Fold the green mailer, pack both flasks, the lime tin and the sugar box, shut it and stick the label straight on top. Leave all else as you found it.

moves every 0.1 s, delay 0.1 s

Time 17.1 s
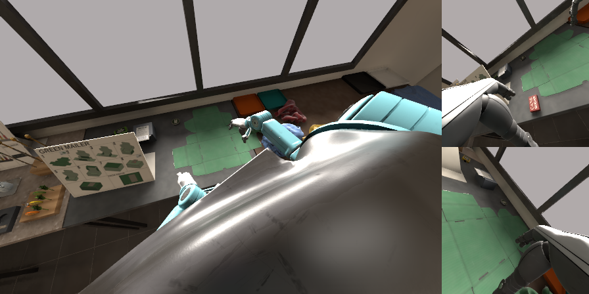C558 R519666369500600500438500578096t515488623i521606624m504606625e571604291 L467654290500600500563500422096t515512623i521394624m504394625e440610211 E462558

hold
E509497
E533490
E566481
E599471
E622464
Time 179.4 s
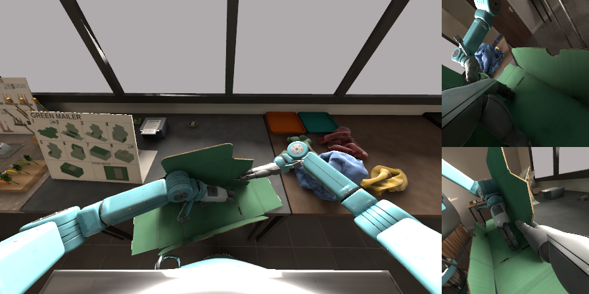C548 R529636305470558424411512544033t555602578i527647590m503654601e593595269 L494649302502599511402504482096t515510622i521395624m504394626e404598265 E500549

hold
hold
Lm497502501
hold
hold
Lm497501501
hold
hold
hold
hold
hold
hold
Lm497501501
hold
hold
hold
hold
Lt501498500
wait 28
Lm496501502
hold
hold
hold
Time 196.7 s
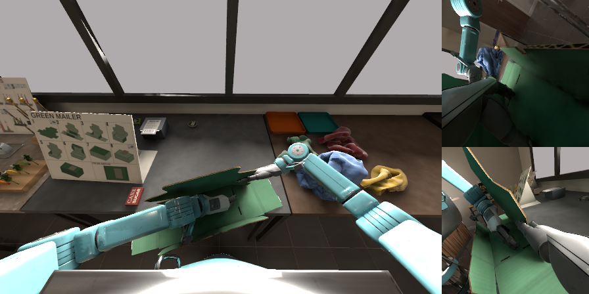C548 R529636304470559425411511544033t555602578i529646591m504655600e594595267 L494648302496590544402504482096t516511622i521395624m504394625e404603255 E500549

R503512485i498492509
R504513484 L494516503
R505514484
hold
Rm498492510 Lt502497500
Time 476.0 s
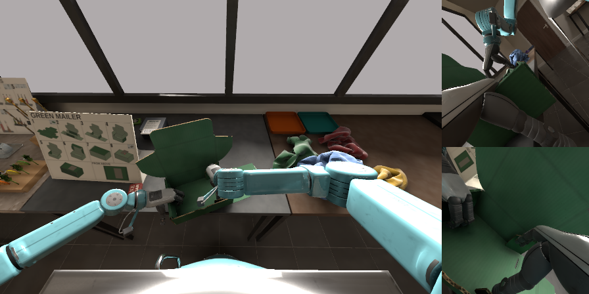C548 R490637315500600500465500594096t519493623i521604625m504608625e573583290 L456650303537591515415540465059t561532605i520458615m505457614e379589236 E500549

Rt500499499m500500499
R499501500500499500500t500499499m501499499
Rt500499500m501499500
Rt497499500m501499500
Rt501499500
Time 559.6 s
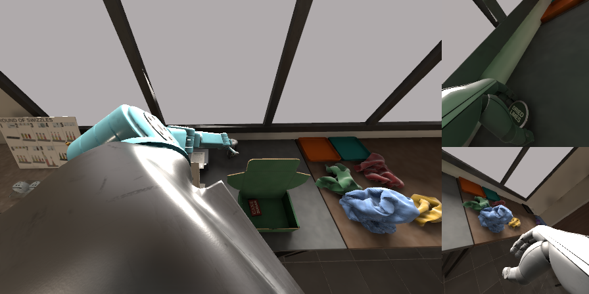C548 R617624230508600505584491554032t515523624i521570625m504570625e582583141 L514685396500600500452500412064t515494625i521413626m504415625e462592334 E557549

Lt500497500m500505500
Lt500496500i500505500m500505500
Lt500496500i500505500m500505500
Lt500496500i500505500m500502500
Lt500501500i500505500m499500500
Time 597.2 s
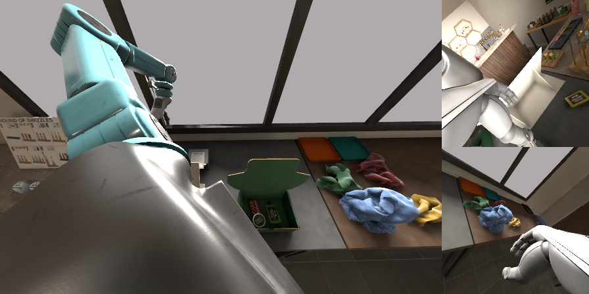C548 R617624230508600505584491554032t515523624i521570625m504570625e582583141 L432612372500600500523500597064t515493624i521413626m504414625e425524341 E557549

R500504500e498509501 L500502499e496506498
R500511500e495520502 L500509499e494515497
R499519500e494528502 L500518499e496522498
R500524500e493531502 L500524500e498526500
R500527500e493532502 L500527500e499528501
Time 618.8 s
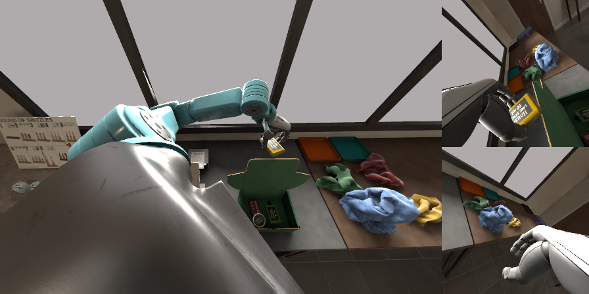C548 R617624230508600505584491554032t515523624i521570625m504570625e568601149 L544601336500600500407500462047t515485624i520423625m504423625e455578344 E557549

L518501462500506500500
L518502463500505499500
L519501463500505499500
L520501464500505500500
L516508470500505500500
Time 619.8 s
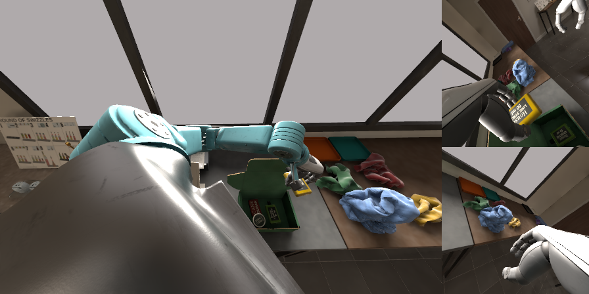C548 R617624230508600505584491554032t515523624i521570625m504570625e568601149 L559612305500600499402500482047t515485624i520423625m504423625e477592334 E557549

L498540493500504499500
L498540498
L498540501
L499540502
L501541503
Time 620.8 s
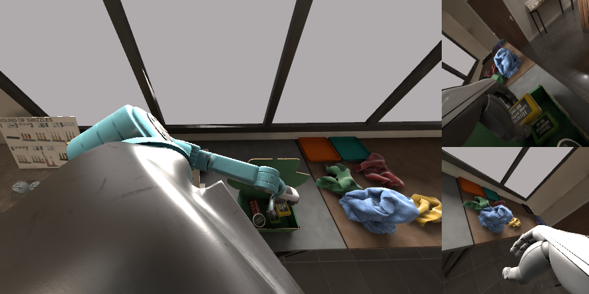C548 R617624230508600505584491554032t515523624i521570625m504570625e568601149 L559657303500600500401500488047t515485624i520423625m505423625e466601324 E557549

hold
hold
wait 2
L500499499
hold
hold
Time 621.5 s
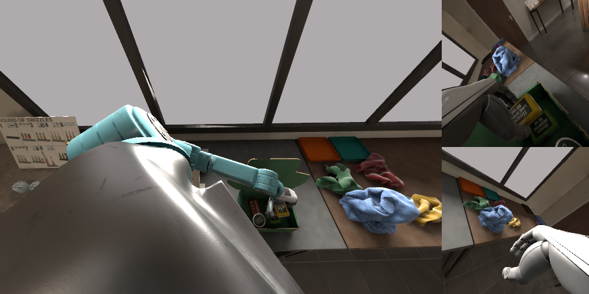C548 R617624230508600505584491554032t515523624i521570625m504570625e568601149 L559657303500600500401500488047t515485624i520423625m505423625e466601324 E557549

hold
L500510499
L499521498
L498527499
L499526500
L500526501
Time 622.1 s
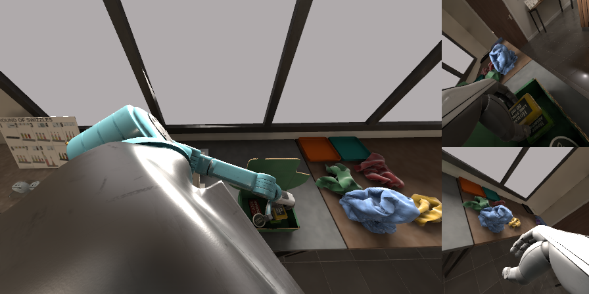C548 R617624230508600505584491554032t515523624i521570625m504570625e568601149 L558665303500600499401500488047t515485624i520423625m505423625e466603322 E557549

L500526500
L500526500
L501523499
L501514499
L501505499
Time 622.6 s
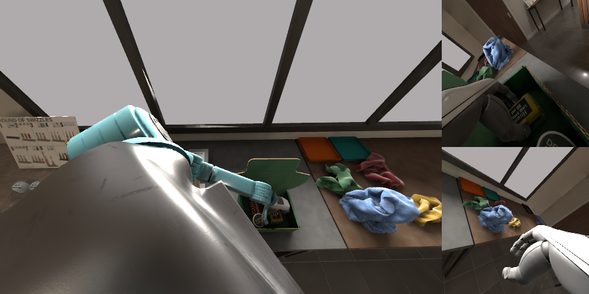C548 R617624230508600505584491554032t515523624i521570625m504570625e568601149 L558678303500600499401500488047t515485624i520423625m505423625e468606317 E557549

hold
hold
Lt500490499i501506500m500504500
Lt500497500i500502500m500501500
Lt500501500i500499500m500499500
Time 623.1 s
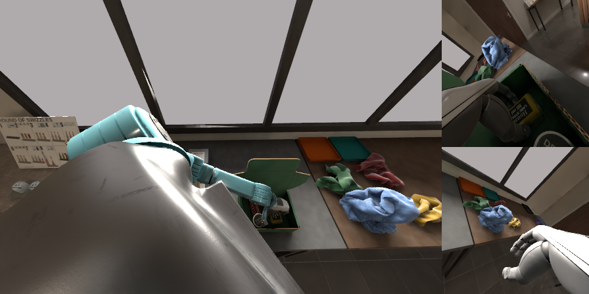C548 R617624230508600505584491554032t515523624i521570625m504570625e568601149 L559680302500600500401500488047t515485624i521423625m505423625e468607316 E557549

Lt500501500
Lt500502500i500498500m500498500
Lt500502500i500498500m500497500
Lt500505500i500494500m500494500
Li500494500m500494500
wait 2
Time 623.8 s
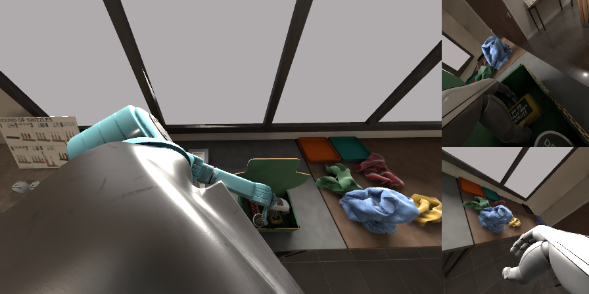C548 R617624230508600505584491554032t515523624i521570625m504570625e568601149 L559679302500600500401500488060t515491624i521416625m505416625e468607316 E557549

hold
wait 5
L499485500
L499470499
L499463499
L499463500
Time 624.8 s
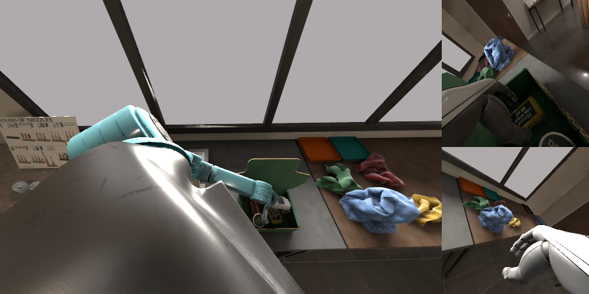C548 R617624230508600505584491554032t515523624i521570625m504570625e568601149 L558673302500600500401500488062t515492624i521415625m505415625e466605318 E557549

L498463498e497491513
L497464496
L496465493
L496465493
L495465493
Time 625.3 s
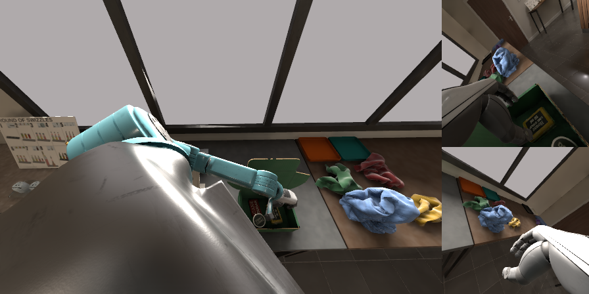C548 R617624230508600505584491554032t515523624i521570625m504570625e568601149 L557654301500600500401500488062t515492624i521415625m505415625e465602324 E557549

L494465493
L494465492
L495465492
L495465492
L496467493e511494506
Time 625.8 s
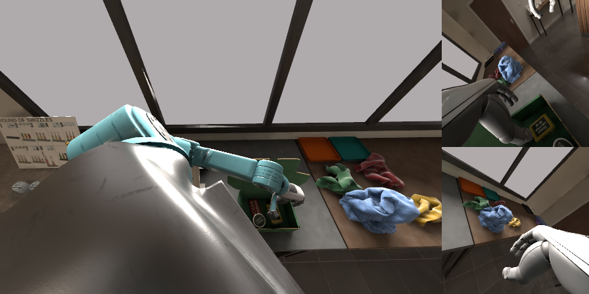C548 R617624230508600505584491554032t515523624i521570625m504570625e568601149 L554635297500600500401500488062t515492624i521415625m505415625e466599327 E557549

L497480495
L499493498
hold
hold
hold
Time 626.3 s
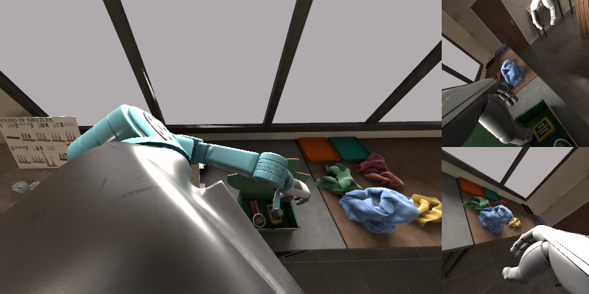C548 R617624230508600505584491554032t515523624i521570625m504570625e568601149 L553626295500600500401500488062t515492624i521415625m505415625e468598328 E557549

B501498504
B501495513
B502490523
B504486533
B505482542
B506479550
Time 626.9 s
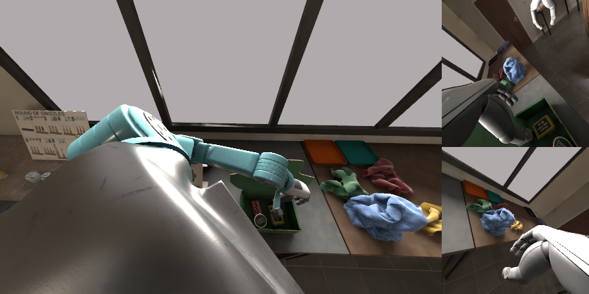C548 R617624230508600505584491554032t515523624i521570625m504570625e568601149 L553626295500600499401500488062t515492624i521415625m505415625e469598328 E557549

B506476557
L500500500 B507474563
B508472569
B509470574
B510468577
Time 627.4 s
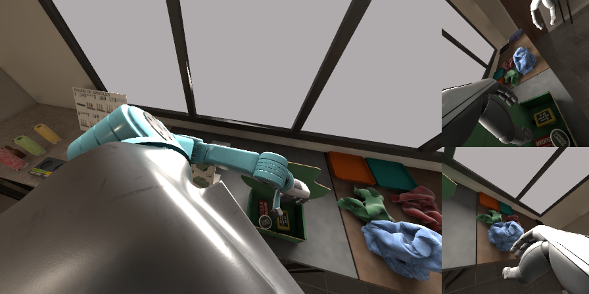C548 R617624230508600505584491554032t515523624i521570625m504570625e571601151 L553626295500600499401500488062t515492624i521415625m505415625e467598327 E557549

B510467578
B510467579
B510467579
B510468578
B509469575
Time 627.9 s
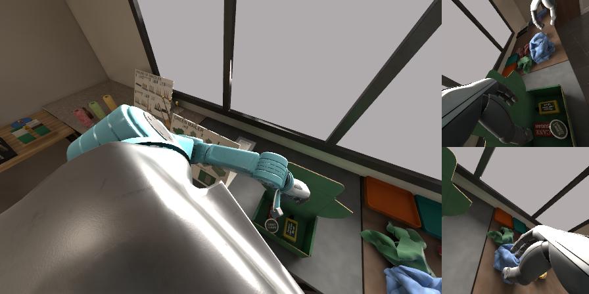C548 R617624230508600505584491554032t515523624i521570625m504570625e568601150 L553626295500600499401500488062t515492624i521415625m505415625e468598329 E557549

B509470571
B508472566
B507475560
B506478553
B505482545
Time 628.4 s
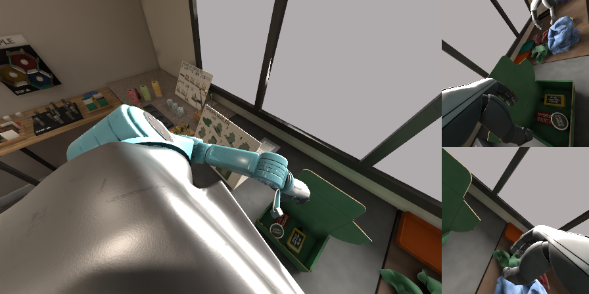C548 R617624230508600505584491554032t515523624i521570625m504570625e567601150 L553626295500600499401500488062t515492624i521415625m505415625e468598329 E557549

B504485537
B503488528
B502492519
B501496509
hold
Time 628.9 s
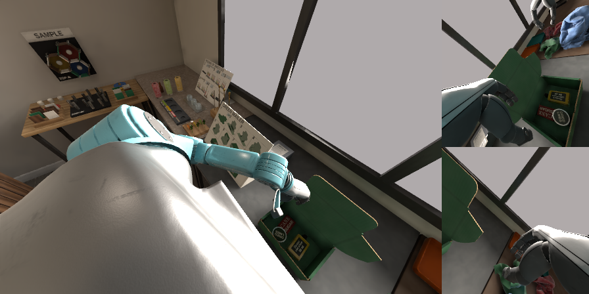C548 R617624230508600505584491554032t515523624i521570625m504570625e567601150 L553626295500600500401500488062t515492624i521415625m505415625e468598329 E557549

hold
hold
hold
hold
E490500
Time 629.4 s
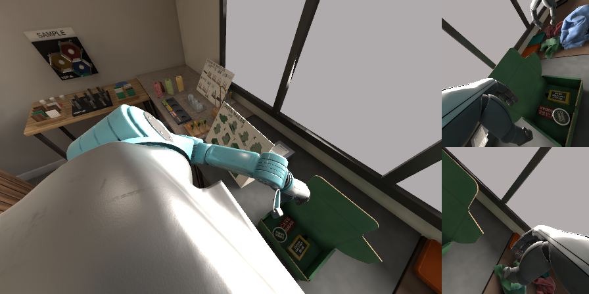C548 R617624230508600505584491554032t515523624i521570625m504570625e568601149 L553626295500600500401500488062t515492624i521415625m505415625e468598329 E557549

E465500
E432500
E400500
E377500
E365500
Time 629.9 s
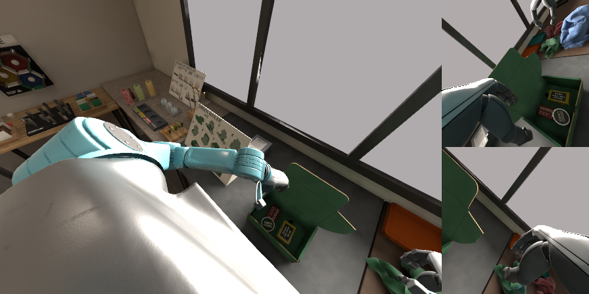C548 R611624266506600507564491577032t515523624i521570625m504570625e588601174 L530626308500600500409500458062t515492624i521415625m505415625e439598315 E540549

E367500
E383500
E411500
E446500
hold
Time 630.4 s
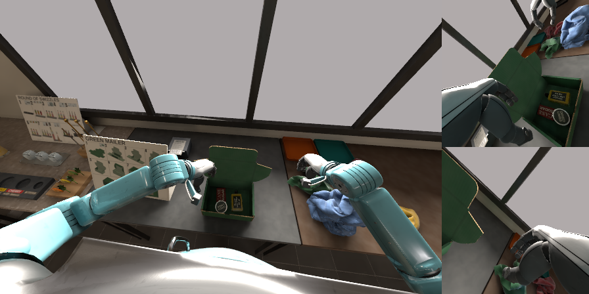C548 R569624323501600509509491599032t515523624i521570625m504570625e602601235 L479626313500600500449500414062t515492624i521415625m505415625e400598267 E505549

hold
hold
hold
hold
hold
R497500501500493500500t500497500i500503500m500503500 L496499503500506500500t500496500i500503500m500503500
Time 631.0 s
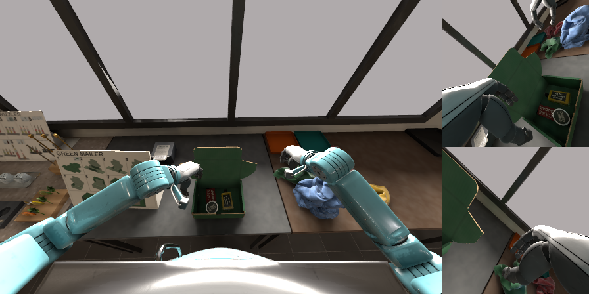C548 R560624330500600509500491600032t515523624i521570625m504570625e601601244 L471626311500600500457500410062t515492624i521415625m505415625e397598258 E500549

R494499502499485499500 L493497506500512500500t500490500i500509500m500508500
R493499502499482499500 L491497508500515500500t500488500i500512500m500512500
R493499503499482499500 L492497508500516500500t500495500i500502500m500501500
R493499502499481500500 L492497508500516500500t500501500i500501500m500501500
R494499502499481500500 L492498508500515500500t500497500i500502500m500503500
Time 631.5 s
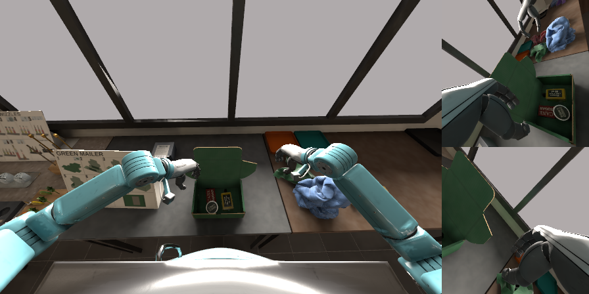C548 R557623331499600507470493595037t515521624i521573625m504573625e606596247 L467625314500600500435500424046t515483624i521423625m505421625e390591260 E500549

R494499502499482500500 L491498507500515500500t500497500i500505500m500504500
R493498502499482499500 L491497507500515499500t500499500i500502500m500502500
R493497502499482499500 L491497507500515499500t500498500i500501500m500501500
R493497502499482500500 L491497507500515500500t501493499i500504499m500503499
R494498502499482500500 L492496507500515500500t500498500i500501500m500501500
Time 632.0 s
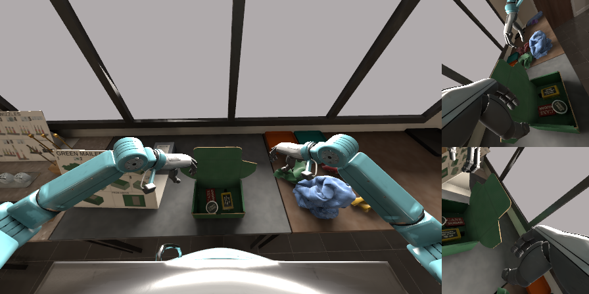C548 R554622331499600505443495582037t515521624i521573625m504573625e609592252 L463624318500600500418500443040t515481624i521426625m505425625e385585262 E500549

R493499502499481499500 L492496506500515500500t500494499i500504499m500502499
R493498502500481499500 L492496506500515500500t500502500i501498500m500500501
R492498502499482500500 L492497506500515500500
R493498503499482500500 L492497506500515500500i500498501
R493499503499482499500 L492497506500515500500
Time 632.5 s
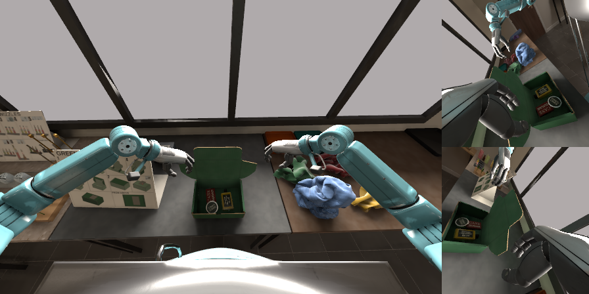C548 R550622332498600503419497558037t515521624i521573625m504573625e609588259 L459622321500600500406500467036t515478624i521427625m505427626e384581265 E500549

R493499503499482499500 L491497507500515500500
R492498503499482499500 L491498507500515500500
R493498503499482499500 L492498506500515500500
R493499502499482499500 L493498506500516501500
R493500501499482499500 L494499506501516501500
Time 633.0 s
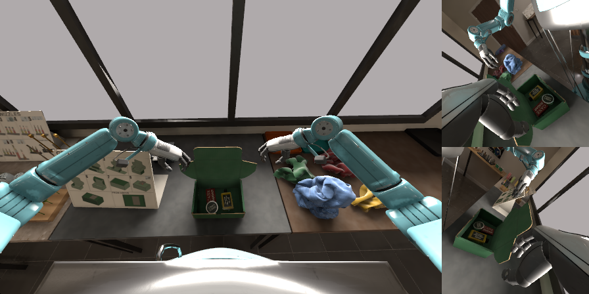C548 R546621334499600501404499528037t515521624i521573625m504573625e605586268 L454621324501600500400501495037t515479624i521427626m505427626e386579270 E500549

R493499502499482499500 L495501507501515500500
R494501502501482499500 L497503507502514500500
R494502503503482500500 L499503508503514500500
R495503503503482500500 L500504507504515500500
R495503504504482500500 L501504506504515500500
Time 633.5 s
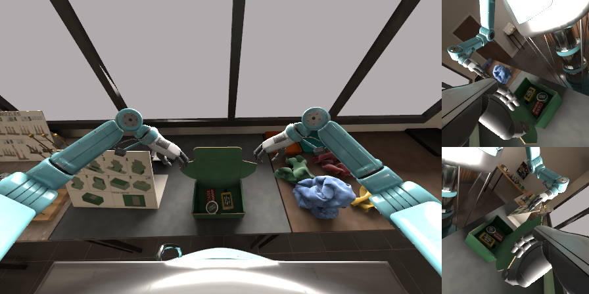C548 R543621335500600503400500495037t515521624i521573625m504573625e599585276 L452621328501600504402500522037t515479624i521427626m505427626e390578276 E500549

R495504504504482500500 L501504506504514500500
R495504503504483499500 L500504507504514501500
R495504503505483499500 L501504507505514500500
R496505503505482500500 L501504507505515500500
R496505504504482500500 L500505507504515500500
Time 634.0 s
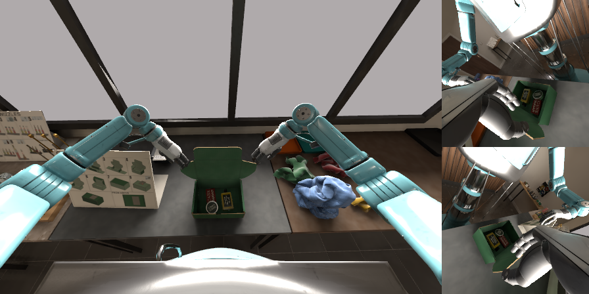C548 R540623337498599511407502463037t515521624i521573625m504573625e593583281 L453624332503599511412498547037t515479624i521427626m505427626e395578280 E500549

R495505504504482500500 L500504508504514500500
R494504505504483500500 L500504507504514500500
R494504504504483499500 L500505506504515501500
R494504504505482499500 L500504506504515500500
R495505504505482500500 L500504506504514500500
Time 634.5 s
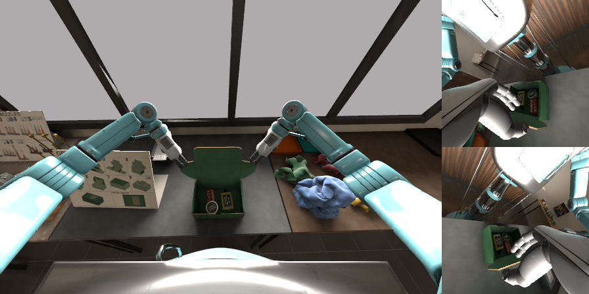C548 R537626340493598517427507433037t515521624i521573625m504573625e586581288 L453626336508598517430493571037t515479624i521427626m505427626e402576286 E500549

R496504505504483500500 L500504507504514500500
R496504504504483499500 L501505507504515500500
R496504504504482500500 L501505506504515500500
R497504504504482500500 L500504506504514500500
R497503505505482500500 L499504507504514500500
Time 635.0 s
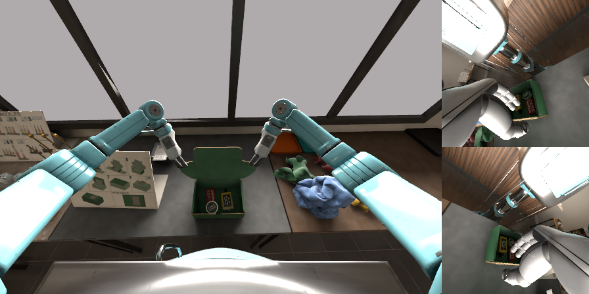C548 R535628342487597521449512415037t515521624i521573625m504573625e581579291 L453628339513597521449488585037t515479624i521427626m505427626e407575289 E500549

R497504504504484499500 L500504507504513500500
R498503503503490499500 L500503505503509500500
R499501501501496500500 L500501501
hold
hold
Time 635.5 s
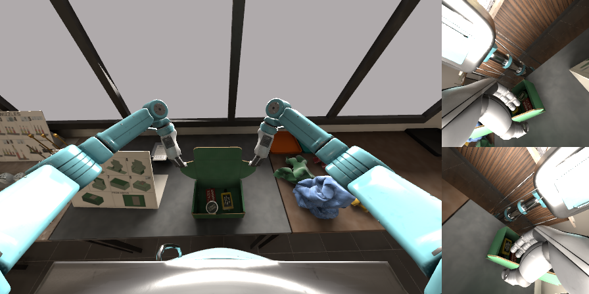C548 R534629343483596523467516407037t515521624i521573625m504573625e577577294 L453630342517596524463484592037t515479624i521427626m505427626e410574292 E500549

hold
hold
hold
R501500499 L500501500
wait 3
R498508498 L501507499
